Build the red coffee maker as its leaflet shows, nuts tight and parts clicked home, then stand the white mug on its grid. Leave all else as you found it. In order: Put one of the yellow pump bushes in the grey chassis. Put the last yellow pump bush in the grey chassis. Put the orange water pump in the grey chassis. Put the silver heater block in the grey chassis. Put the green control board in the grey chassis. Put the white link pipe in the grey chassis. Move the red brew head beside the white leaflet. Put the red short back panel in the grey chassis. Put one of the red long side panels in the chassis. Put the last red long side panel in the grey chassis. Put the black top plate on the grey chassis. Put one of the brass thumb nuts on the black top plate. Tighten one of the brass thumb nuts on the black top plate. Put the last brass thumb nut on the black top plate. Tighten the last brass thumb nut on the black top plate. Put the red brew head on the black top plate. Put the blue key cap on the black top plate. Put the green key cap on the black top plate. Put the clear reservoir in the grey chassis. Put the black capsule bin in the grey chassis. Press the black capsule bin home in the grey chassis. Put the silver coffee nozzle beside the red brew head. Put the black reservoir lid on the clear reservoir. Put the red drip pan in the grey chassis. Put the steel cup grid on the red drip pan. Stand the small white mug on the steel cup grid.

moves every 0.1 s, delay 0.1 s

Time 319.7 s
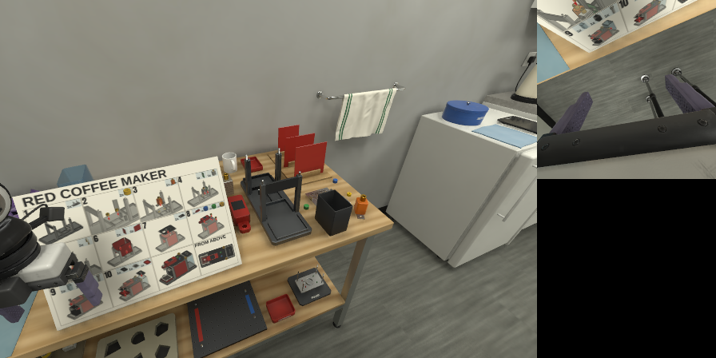C535 R409606303499600500597501524110e410578217

hold
R500498500
R500492500e500492500
R500484500e500484500
R500478500e500479500
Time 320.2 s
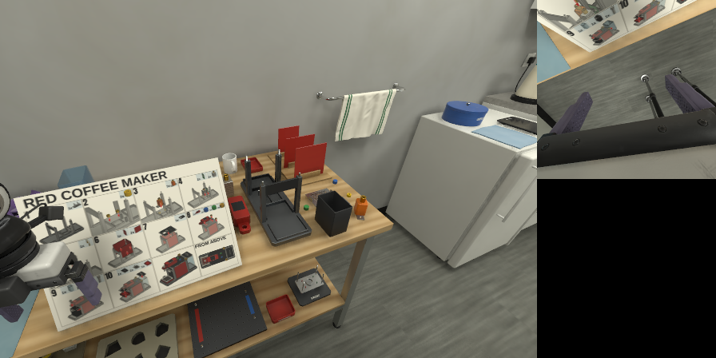C535 R409606303499600500597501524110e410579217

R500475500e500478501
R500477500e500479501
R500482500e500481500
R500481500e500480500
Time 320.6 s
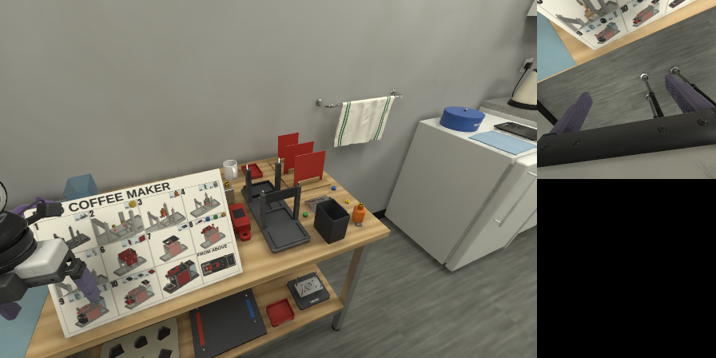C535 R409604303499600500597501524110e410578218

R500480500e500480500
R500481500e500481500
R500482500e500481500
R500481500e500480500
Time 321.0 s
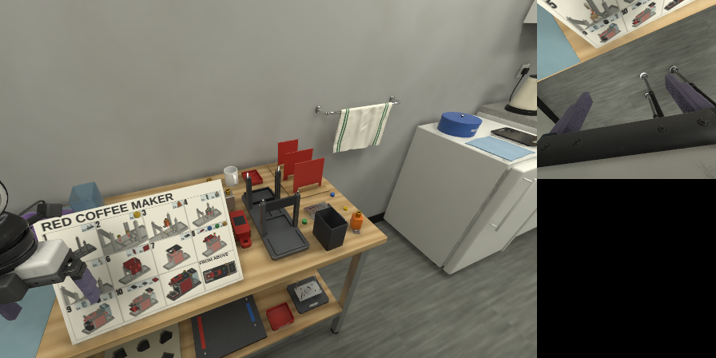C535 R409604303499600500597501524110e410578218

R500481500e500480500
R500485500e500483499
R500493500e500491499
hold
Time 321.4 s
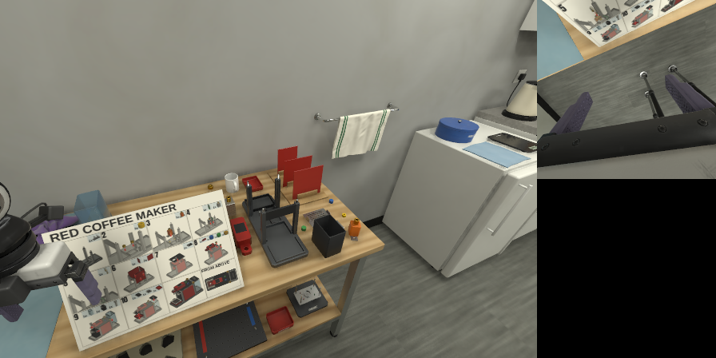C535 R409606303499600500597501524110e410578217

hold
hold
hold
R500490500e502485498
R500481500e504472497
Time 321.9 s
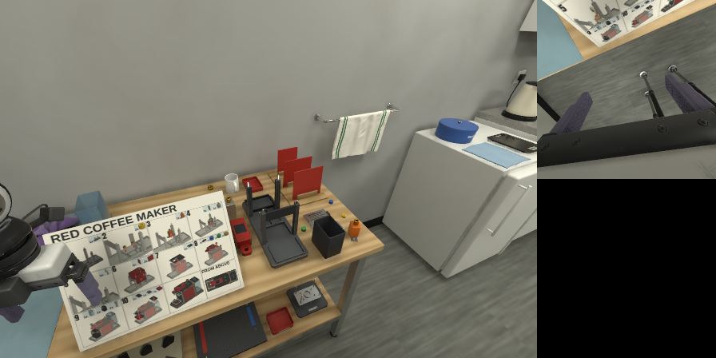C535 R409606303499600500597501524110e410578217

R500477499e507464496
R500478500e508466496
R499486500
R500495500
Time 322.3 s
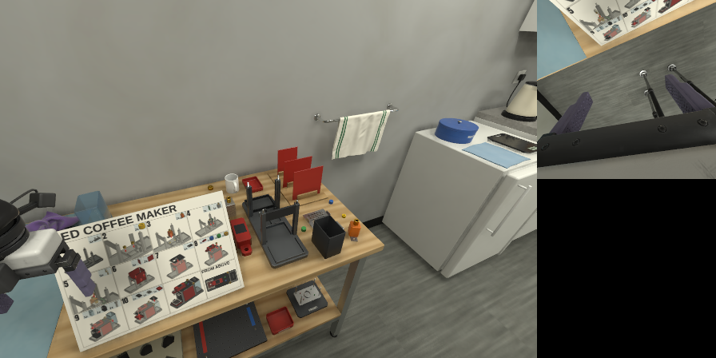C535 R409597303499600500597501524110e412565216

hold
hold
hold
B506501502
B518504506
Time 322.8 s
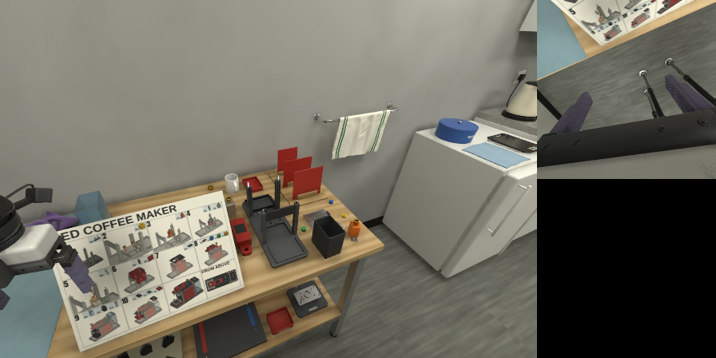C535 R409596303499600500597501524110e412563216

B531507510
R498502503 B542509513
B550511516
B557512518
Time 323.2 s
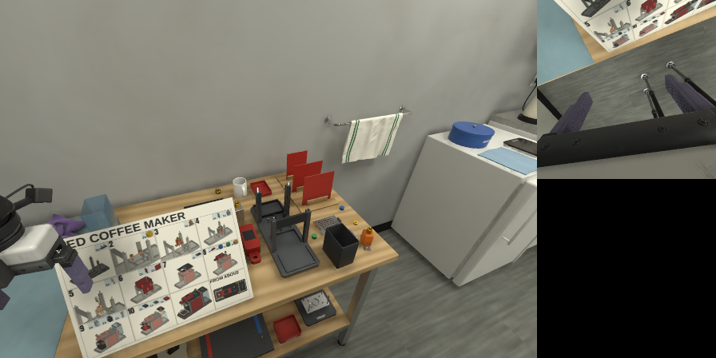C535 R409596303499600500597501524110e411563218

B561514520
B562514520
B560514520
B556513519
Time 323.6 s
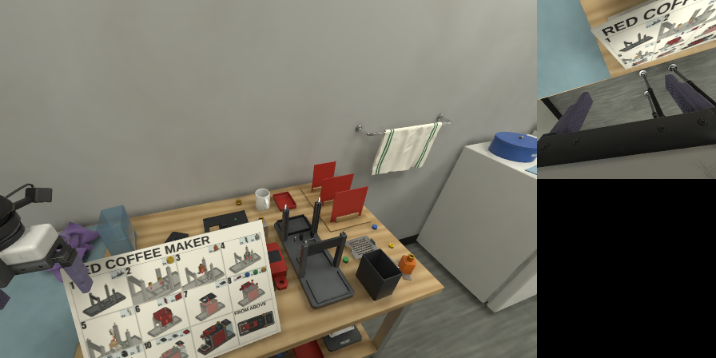C535 R409596303499600500597501524110e413563216

B550511517
B542509513
B531506510
B519504506
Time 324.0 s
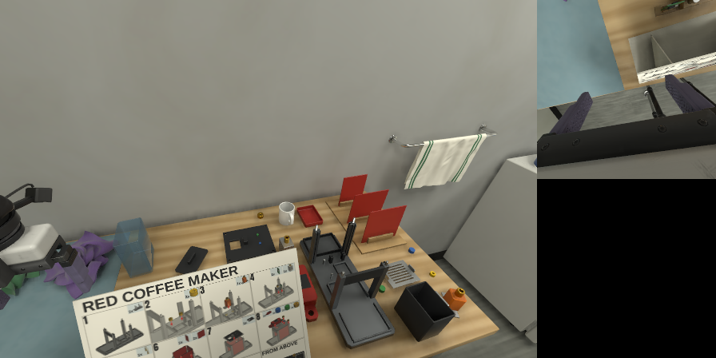C535 R409596303499600500597501524110e413563215

hold
hold
R502498500500499500460 B500500500
R509496509500495500460
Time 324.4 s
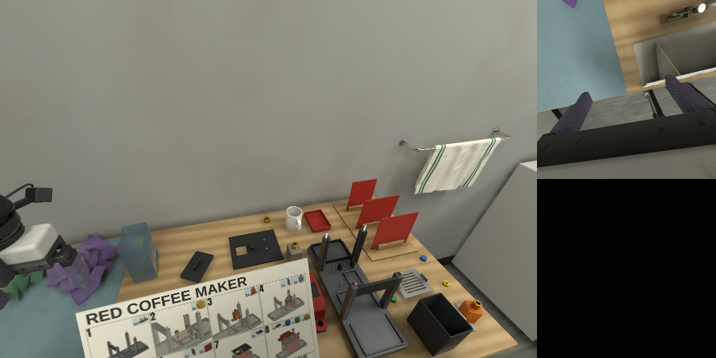C535 R409596303499600500597501524110e413563216

R518496521500491500460
R528505529500486500500
R534516534500482500460
R536523537500480500460
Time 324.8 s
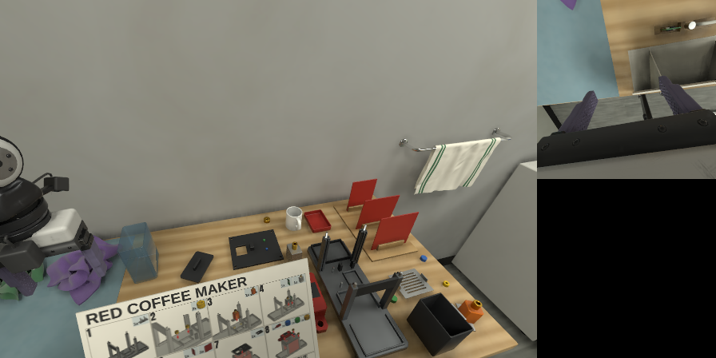C535 R418597312499600500592501540078e411559227

R537525538500479500461
R537526537500479500500
R537526537500479500500
R538526536500479500500e502495544
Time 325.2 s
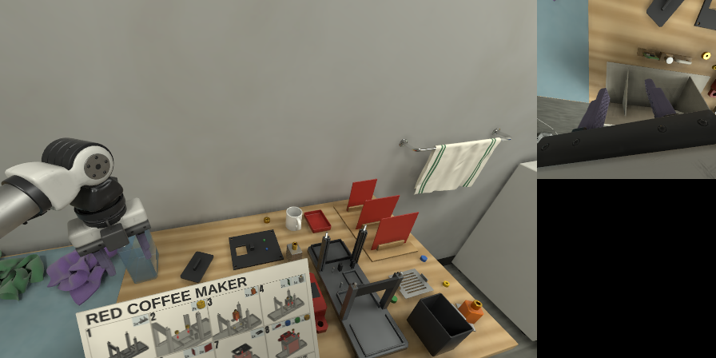C535 R432606327499600499578501563047e410557240

R540527533501479500500
R542527528501479500500
R545527524501479499500
R548527518500479499500
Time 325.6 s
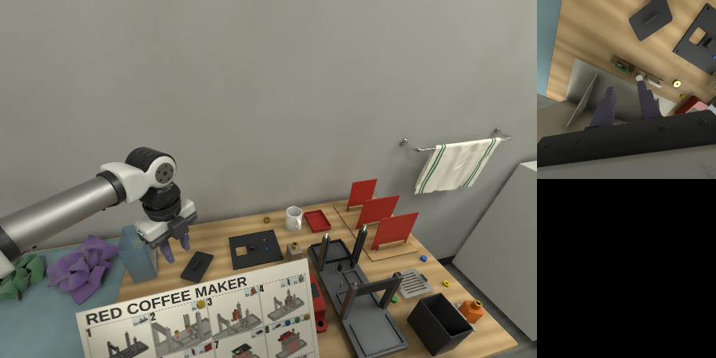C535 R449618341499600499554501584032e411556260

R550527512500479500500
R552527506500479500500
R552526502501479500500
R552526500501479500500
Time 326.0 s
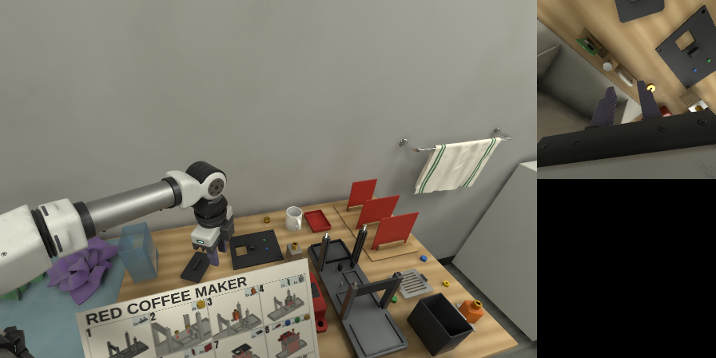C535 R470630347499600499525501597032e416557277

R552526500500479500500
R552526500500479500500
R550526500500479500500
R546527500500480500500
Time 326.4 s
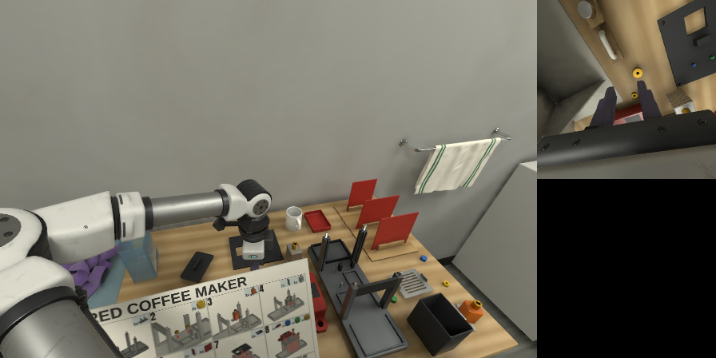C535 R493642347499600499494501600032e425559294

R540527500501483500500
R528526500501487500500
R517523500500491499500
R508514500500495499500
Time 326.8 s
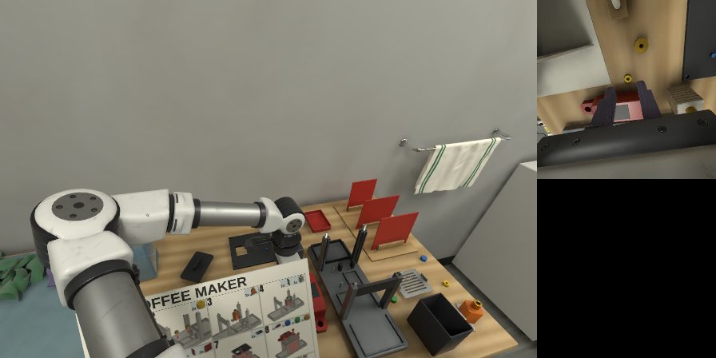C535 R510653347499600500469500595032e435564309

hold
hold
hold
hold
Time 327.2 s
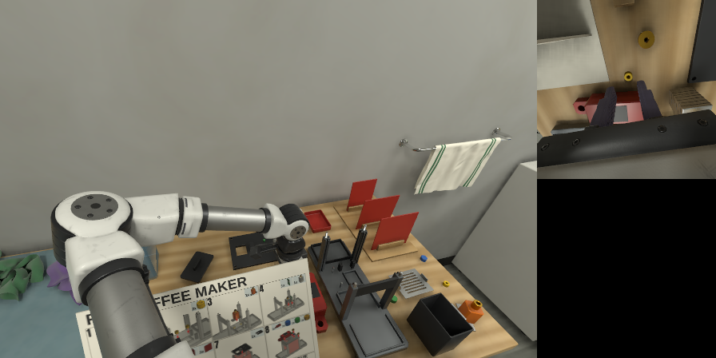C535 R512657347500600500465500594032e436566311

R499512501
R499523501501500500500
R500526501
R500523501
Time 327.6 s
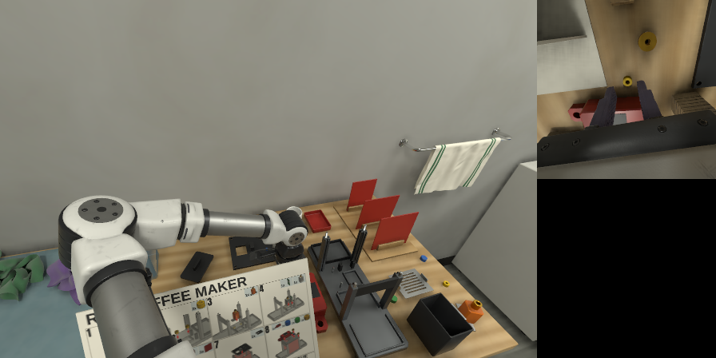C535 R512663348500600500465500594032e437569311

R500519501
R500515501
R500508501501500500500
hold
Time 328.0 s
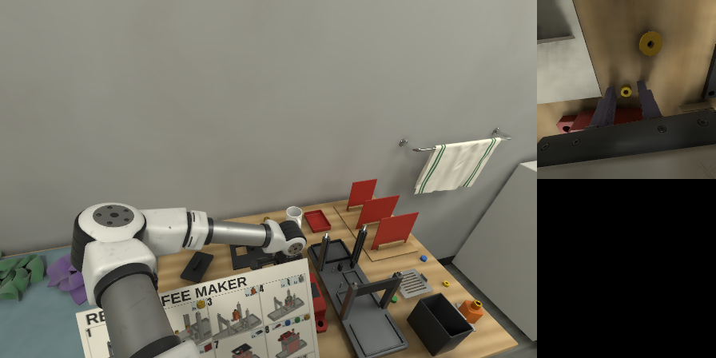C535 R512671348500600501465500594032e438574313

hold
hold
R500500500500500500468
hold
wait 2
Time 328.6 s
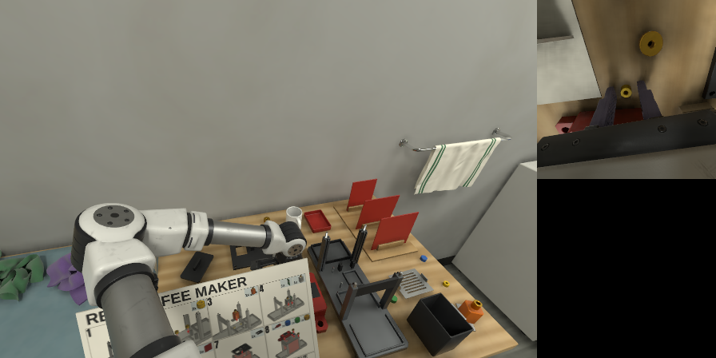C535 R512671348500600501465499594027e438574313

hold
hold
R500499500
R500493500
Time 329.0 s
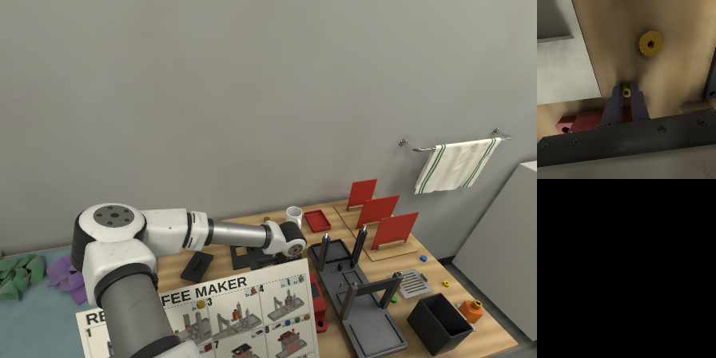C535 R512671348500600501465499594013e438574313

R500485500
R500478500
R500476500
R500484500
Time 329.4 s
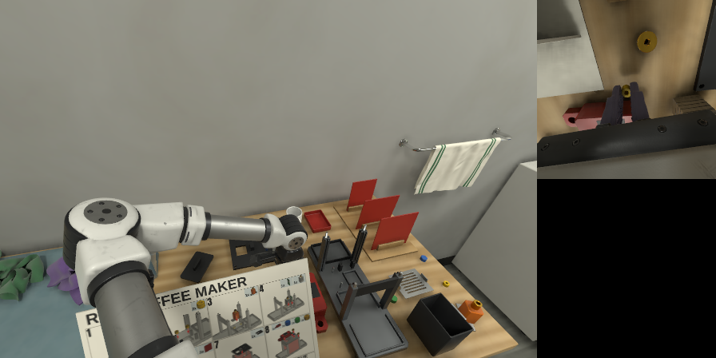C535 R512664348500600501465499594013e437571312

hold
hold
hold
R505484500500492500500
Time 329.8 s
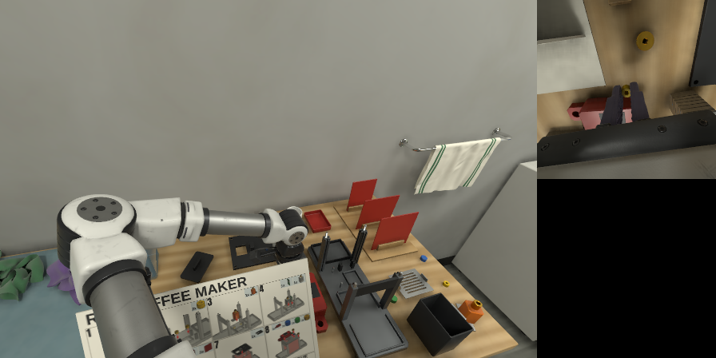C535 R512661348500600501465499594013e437568311

R511469500500482500500
R523469501500470500500
R535479501499461500500
R543491502499457500500
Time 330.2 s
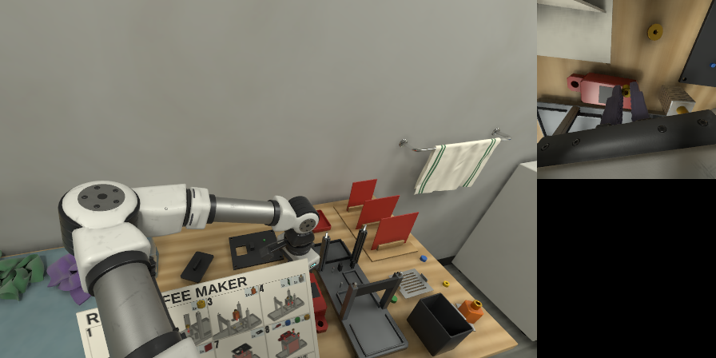C535 R520650349500600501436499577013e440563312

R546499502500457500500
R546504501500457500500
R544507501500457500500
R539510501500461499500
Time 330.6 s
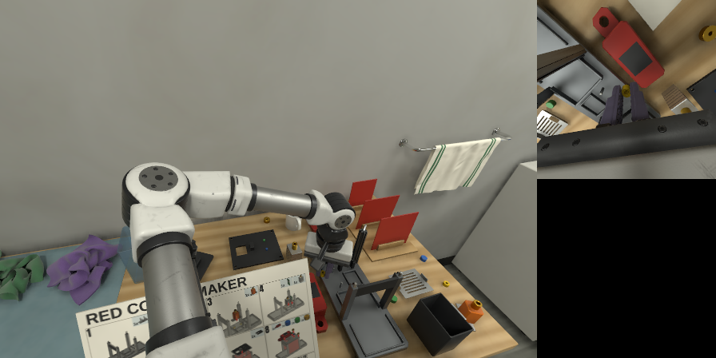C535 R539650349500600500403500523013e455561322

R532512501501467499500
R521514500501477500500
R512514500500486500500
R505509500500493500500
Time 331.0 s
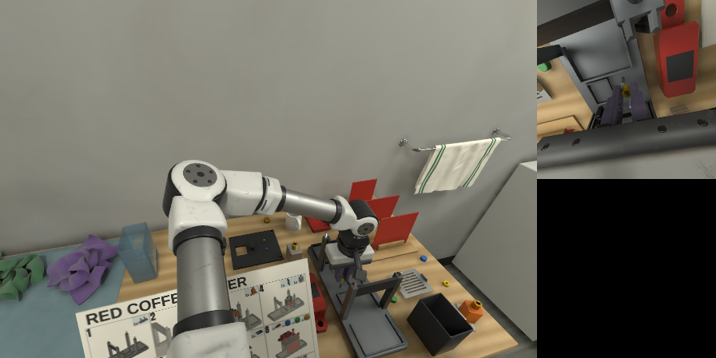C535 R551656349500600501402500481013e468564328

hold
R500500500
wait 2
R500501501
R501503501
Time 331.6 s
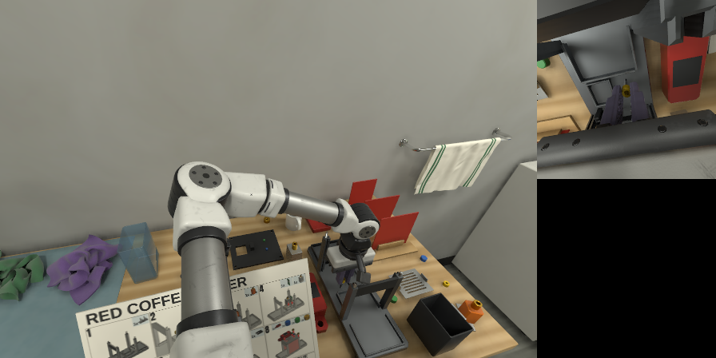C535 R552657349500600501403501477013e470565329

R501506501
R500508500
R500509500
R500509500
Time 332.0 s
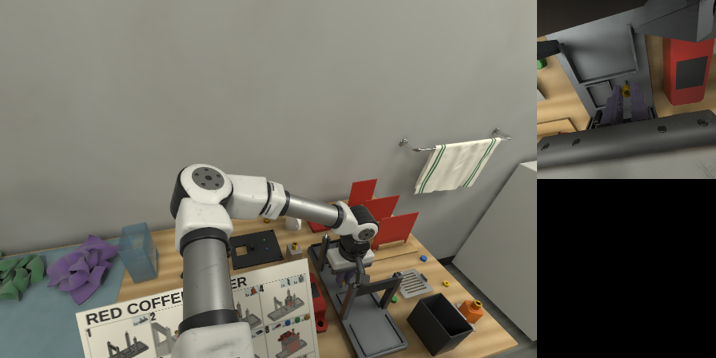C535 R552660350500600501403501477013e471566330

hold
hold
hold
R500504500
R500507500
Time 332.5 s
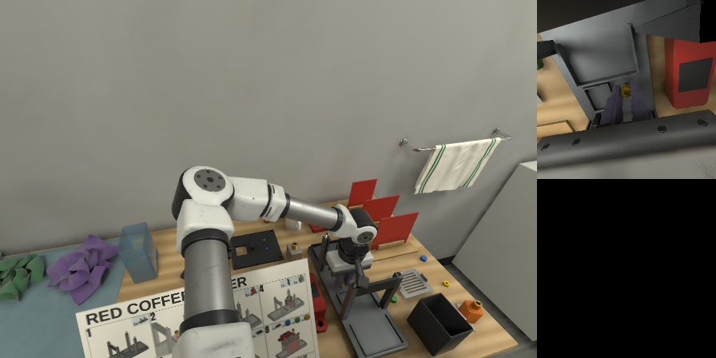C535 R552662350500600501403501477014e471568330

R500509500
R500508500
R500507500
R500505500
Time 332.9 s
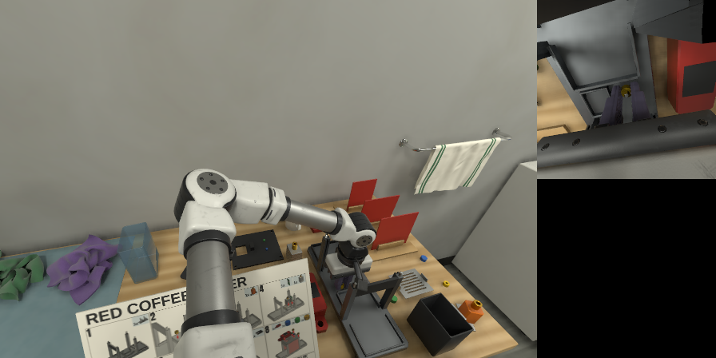C535 R552665350500600501403501477015e472570331

hold
hold
R500502500500500500510
R500502500500500500508
hold
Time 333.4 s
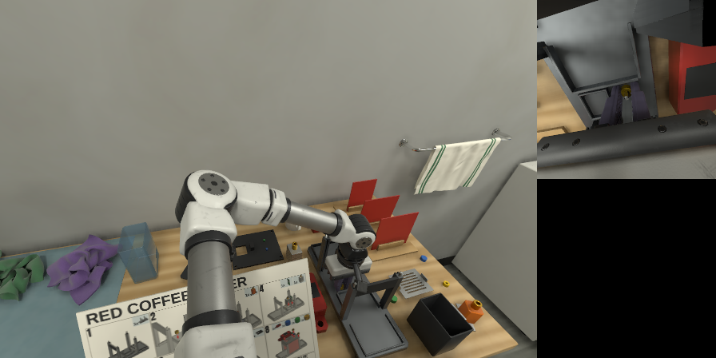C535 R553666350500600501403501477015e472570331

R500501501
R500491501
R500476500
R505464500499496499500
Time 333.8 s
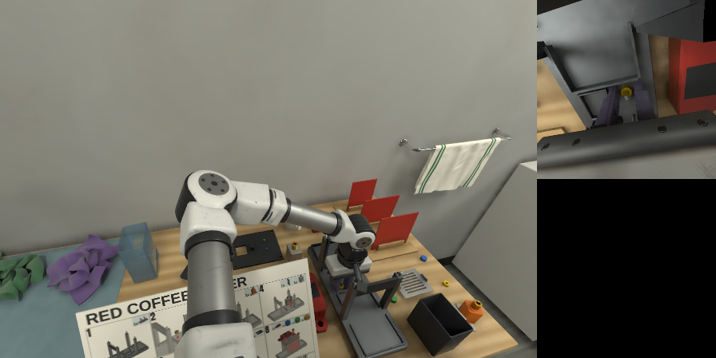C535 R552664350500600501403501477023e471567330

R516459500497491499500
R530466501496487499500
R546481502495485498500
R555494503495485498500
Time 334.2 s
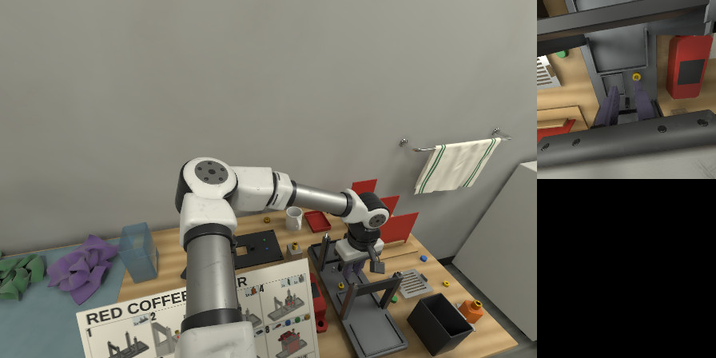C535 R559649350502600498406501465023e475563330

R558500503495485498500
R558502503496485497500
R557502503497485497500
R557503503497485497500
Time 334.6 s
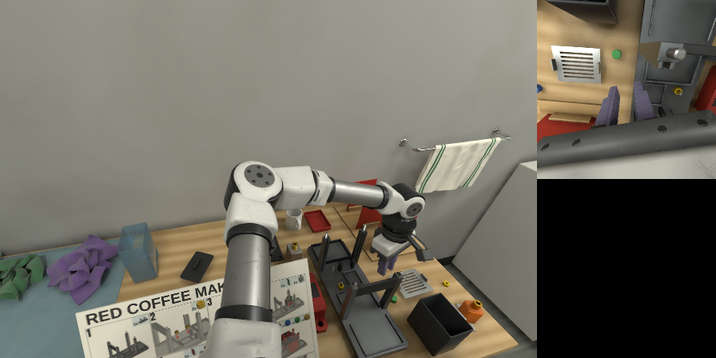C535 R587648352507599491418501443023e500569334

R558503504497485496500
R558504504497485496500
R558504504497485496500
R555505504498485496500
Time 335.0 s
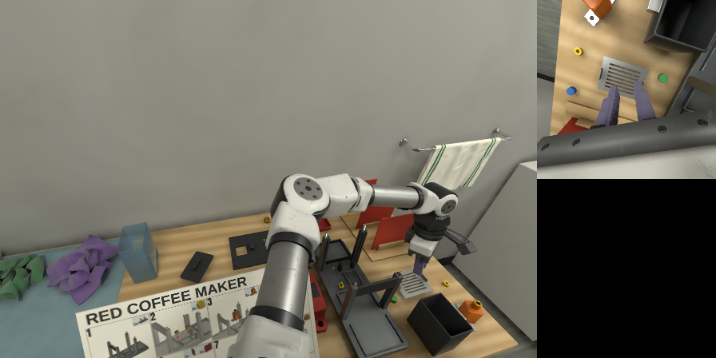C535 R609649353514598488431501428023e516574332

R550508504498486496500
R540512504499489496500
R528517503500492497500
R516515502500495498500
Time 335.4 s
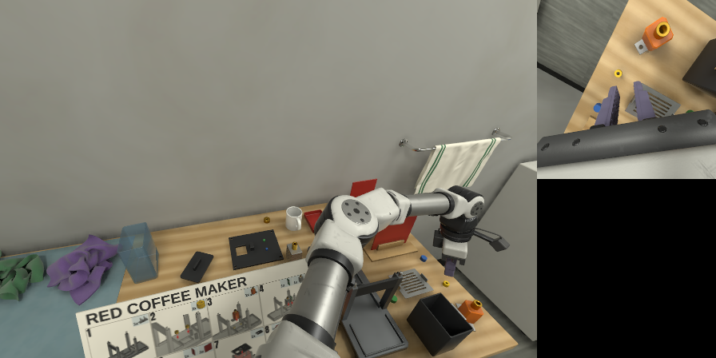C535 R631653354522597488448501415023e538583325

R506508501
R501502501
hold
hold
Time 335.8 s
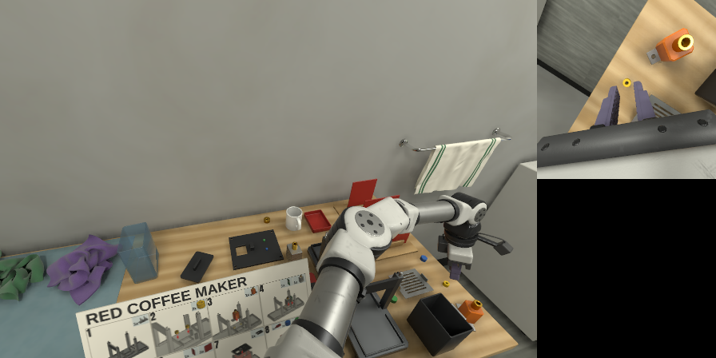C535 R634656355523597488451501413023e540585324

R500500501500500500509
hold
hold
hold
hold
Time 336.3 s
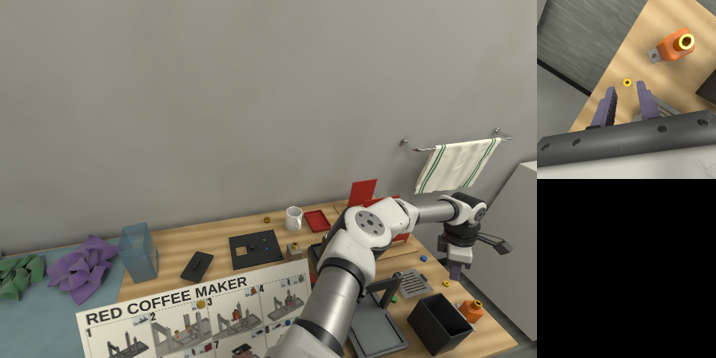C535 R634656355523597488451501413032e540585324

hold
R500506500
R500517500
R501524501
R501524501
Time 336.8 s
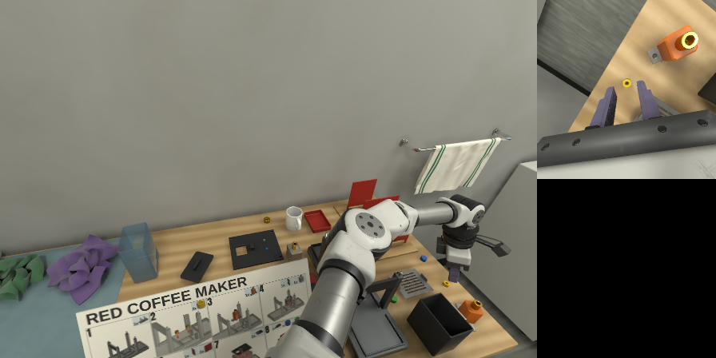C535 R634660355523597488451501413032e540587324

R500520501
R500517500
R501512500
hold
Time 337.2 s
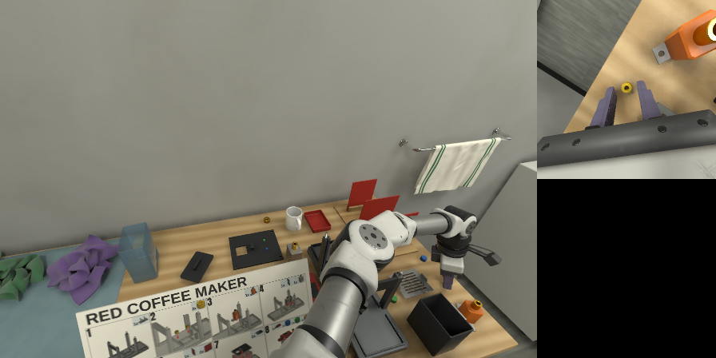C535 R634669355523597488451501413032e542592322

hold
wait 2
R500500500500500500468
hold
hold
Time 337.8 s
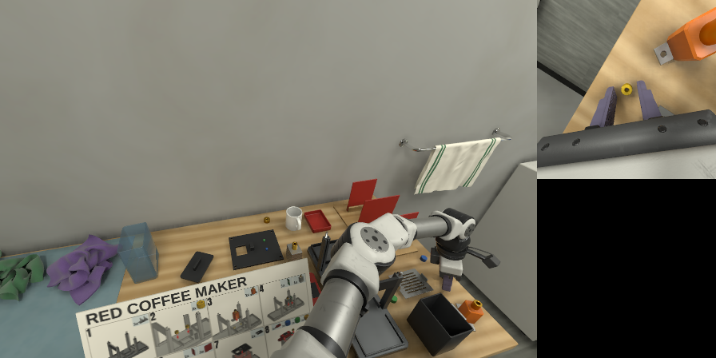C535 R634670355523597488451501413032e543593322

hold
hold
hold
R500499500
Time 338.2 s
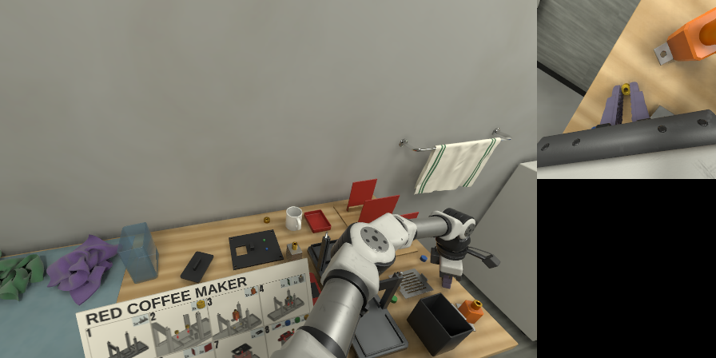C535 R634670355523597488451501413012e543593322

R500492500
R500484500
R499478500
R500476500
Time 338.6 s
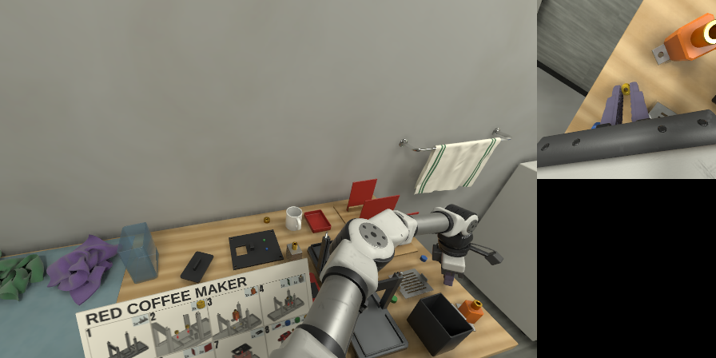C535 R634666355523597488451501413012e542591322

R500484500
hold
hold
hold
R490487500500510500500
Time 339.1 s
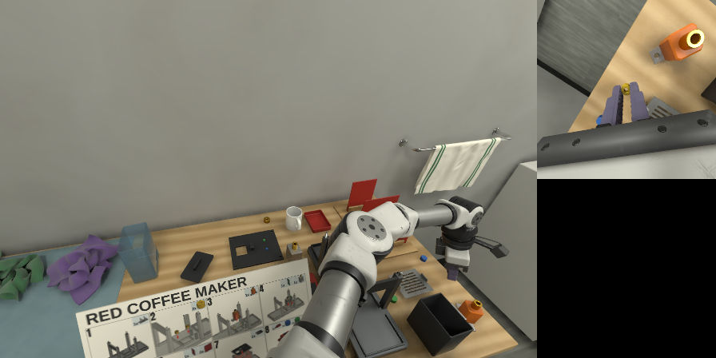C535 R634660355523597488451501413012e541587323

R477474501500522500500
R461469503500532500500
R449473503500539500500
R443476503500543500500
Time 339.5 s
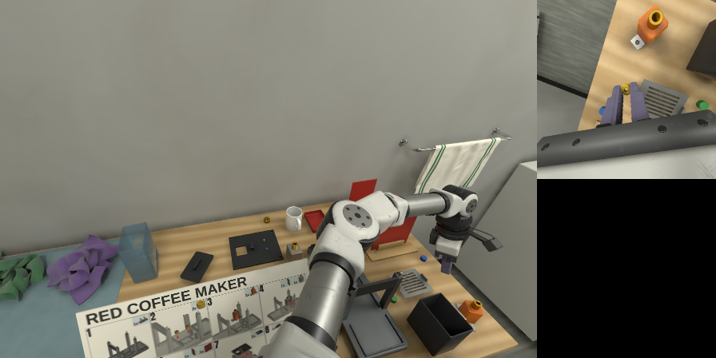C535 R625652356519597483428502431012e533583327

R441478503499544501500
R440478503499544501500
R439479504499544501500
R439479505500544501500
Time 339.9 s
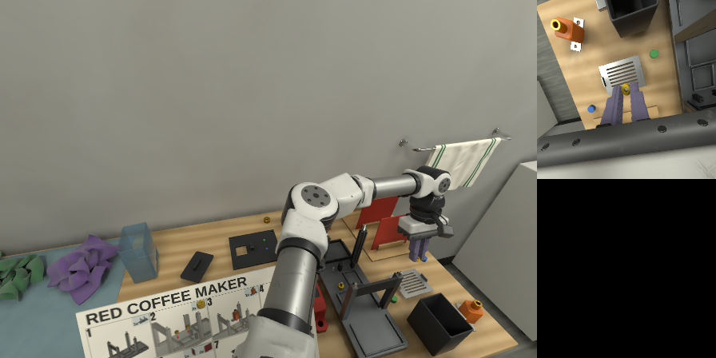C535 R600642357505597475401502488012e516577333

R439479506500544501500
R439480507500544501500
R440483507499544501500
R441498507499544501500
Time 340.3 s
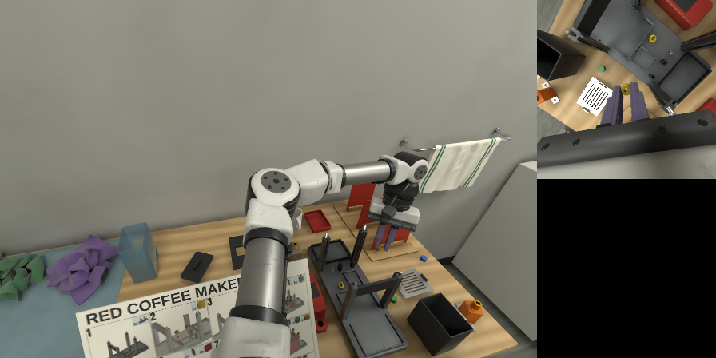C535 R574633359488597479414501551012e499570334

R446515506500544501500
R461533505500542501500
R479543504500537501500
R492542502500524500500
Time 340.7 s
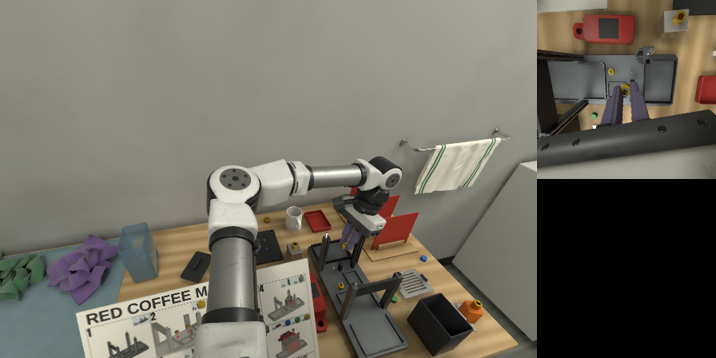C535 R552638362476597491462500593012e483570333

R498535501500512500500
R499528500
R500521500
R500511500
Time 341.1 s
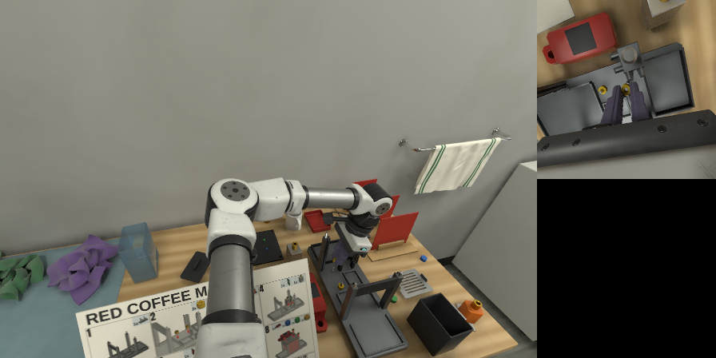C535 R550654363474597496485500599012e482577334

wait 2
R500500500
hold
R500501500
R499503500
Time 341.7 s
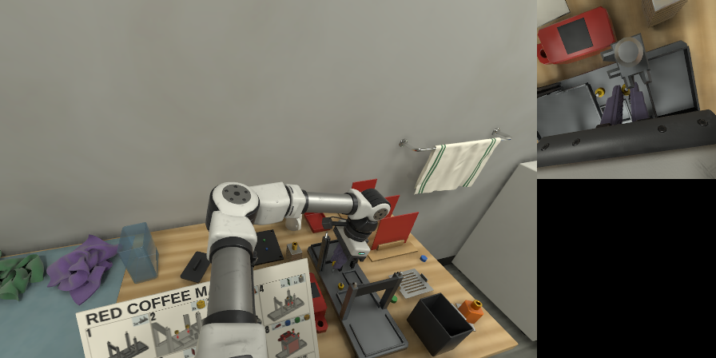C535 R550657363474597496485500599012e482579334

R499505501
R500507501
R500509500
R500509499
